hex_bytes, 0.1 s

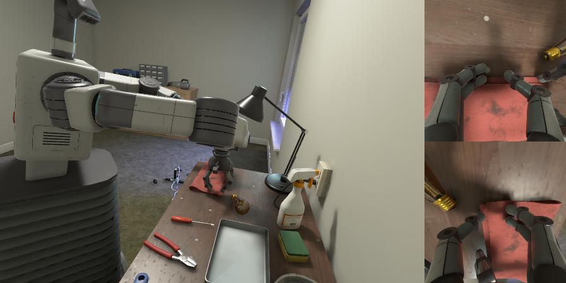R 65 509 820, -2 100 0, -98 -2 22, 36, tips 0 -27 145, 12 26 147, -12 26 147. L 123 500 918, 36 90 -25, -26 -16 -95, 29, tips 0 24 146, 12 -22 147, -12 -23 146. Camera 1297, 3 35 94, 100 -9 0

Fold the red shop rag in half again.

7FD7FF81D800800800B6E8008008008008008008008008007F07FE825800800800C37800800800800800800800800800
